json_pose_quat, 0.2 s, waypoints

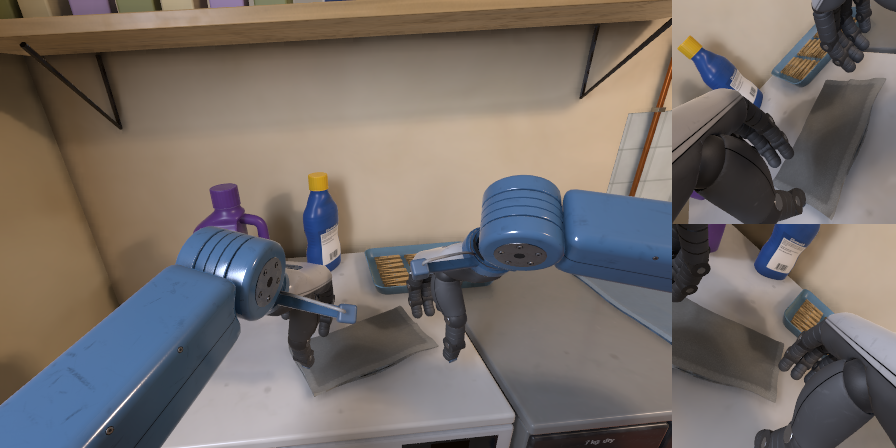R 646 80 75, 1 0 -100, 99 13 1, 85, tips 22 14 177, 30 120 178, 5 120 178, -18 121 173, -39 124 155. L 635 290 78, 13 -1 -99, -94 31 -13, 42, tips 21 -35 177, 30 -98 178, 5 -98 178, -18 -99 173, -39 -102 155. Camera 206 256 471, 92 -4 -39, -6 -100 -6
{"right": {"position": [0.646, 0.080, 0.075], "rotation": [0.004, 0.661, 0.751, 0.002], "gripper": 0.085, "thumb": [0.022, 0.014, 0.177], "index": [0.030, 0.120, 0.178], "middle": [0.005, 0.120, 0.178], "ring": [-0.018, 0.121, 0.173], "little": [-0.039, 0.124, 0.155]}, "left": {"position": [0.635, 0.290, 0.078], "rotation": [0.052, -0.587, 0.807, -0.042], "gripper": 0.042, "thumb": [0.021, -0.035, 0.177], "index": [0.030, -0.098, 0.178], "middle": [0.005, -0.098, 0.178], "ring": [-0.018, -0.099, 0.173], "little": [-0.039, -0.102, 0.155]}}

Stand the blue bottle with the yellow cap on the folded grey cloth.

{"right": {"position": [0.645, 0.079, 0.075], "gripper": 0.086, "thumb": [0.022, 0.013, 0.177], "index": [0.030, 0.121, 0.178], "middle": [0.005, 0.119, 0.178]}, "left": {"position": [0.637, 0.289, 0.080], "rotation": [0.056, -0.585, 0.808, -0.041], "ring": [-0.018, -0.099, 0.172]}}
